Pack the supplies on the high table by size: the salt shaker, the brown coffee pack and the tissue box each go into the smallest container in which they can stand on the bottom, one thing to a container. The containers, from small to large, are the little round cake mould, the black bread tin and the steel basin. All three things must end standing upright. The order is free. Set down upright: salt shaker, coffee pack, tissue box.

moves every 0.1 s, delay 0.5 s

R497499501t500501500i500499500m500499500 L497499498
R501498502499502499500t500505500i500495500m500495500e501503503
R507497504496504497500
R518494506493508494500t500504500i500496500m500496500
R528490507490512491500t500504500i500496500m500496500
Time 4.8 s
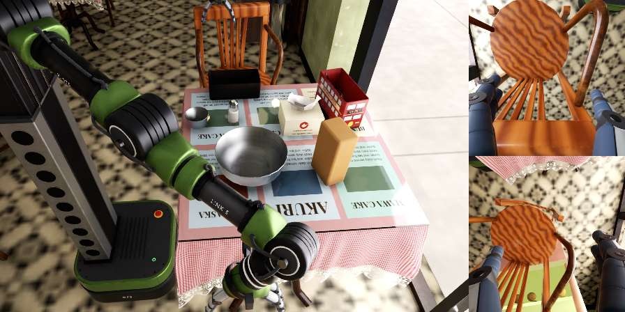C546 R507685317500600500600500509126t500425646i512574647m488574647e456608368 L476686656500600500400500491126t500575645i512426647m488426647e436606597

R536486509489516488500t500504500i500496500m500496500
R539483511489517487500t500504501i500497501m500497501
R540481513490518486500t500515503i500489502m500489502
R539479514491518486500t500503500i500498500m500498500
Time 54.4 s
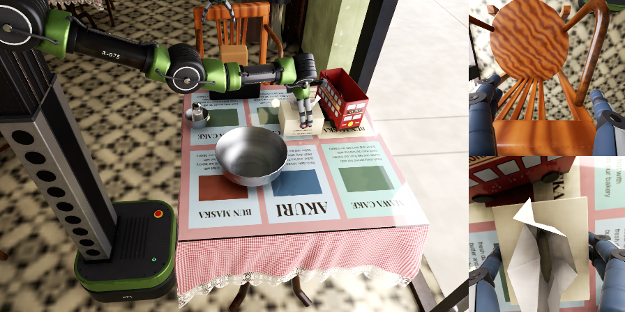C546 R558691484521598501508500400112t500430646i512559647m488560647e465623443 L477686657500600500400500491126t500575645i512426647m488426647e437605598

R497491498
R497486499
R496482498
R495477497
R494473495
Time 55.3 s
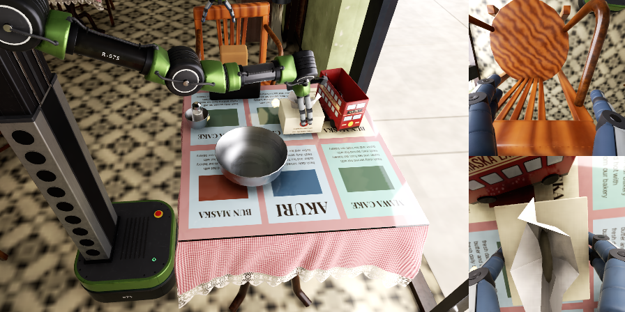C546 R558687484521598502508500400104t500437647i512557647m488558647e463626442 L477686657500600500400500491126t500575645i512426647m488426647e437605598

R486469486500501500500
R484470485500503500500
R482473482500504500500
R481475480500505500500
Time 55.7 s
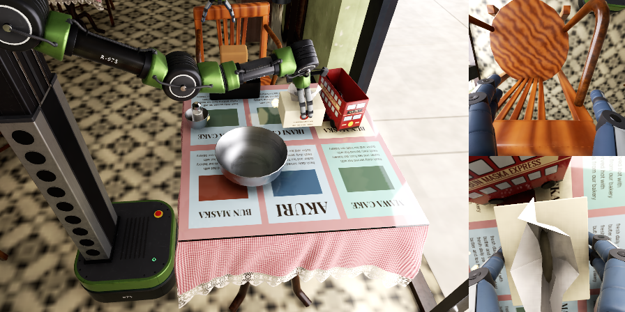C546 R557679483521598502508500400104t500437647i512557647m488558647e462628442 L477686657500600500400500491126t500575645i512426647m488426647e437605598

R480480477500506501500
R479482475500507501500
R478486474500508501500
R477488473500508500500
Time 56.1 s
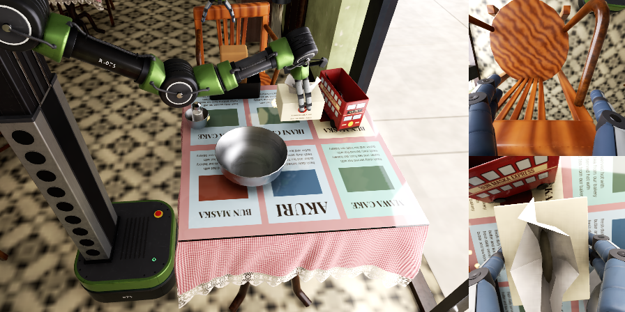C546 R552668478522598502506500400104t500437647i512557647m488558647e459634439 L477686657500600500400500491126t500575645i512426647m488426647e437605598

R478490473500508500500
R477492472500508500500
R477493473500508501500
R477495472500508501500
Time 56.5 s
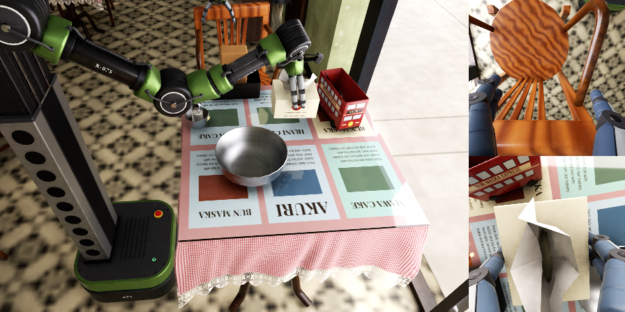C546 R547662472521598501501500400104t500437647i512557647m488557647e456638437 L477686657500600500400500491126t500575645i512426647m488426647e437605598

R477497473500507500500
R477499473499507500500
R477499473499507500500
R477499473500506501500
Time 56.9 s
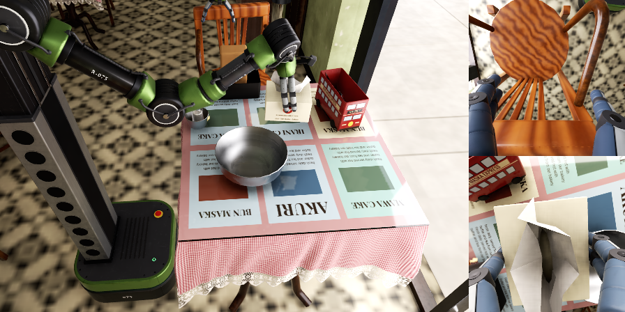C546 R540658463522598499491501400104t500437647i512557647m488557647e451644433 L476686657500600500400500491126t500575645i512426647m488426647e437605598

R477500473500506501500
R477500472500506500500
R477502472500505500500
R477503472500505500500
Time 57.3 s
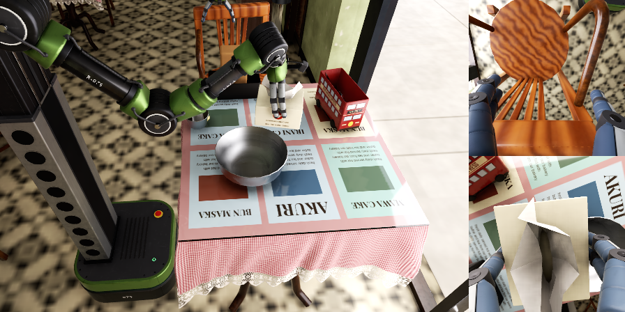C546 R532657454521598496482500402104t500437647i512557647m488557647e444651428 L476686657500600500400500491126t500575645i512426647m488426647e437605598

R477505472
R478507473500503501500
R480508475
R483508478
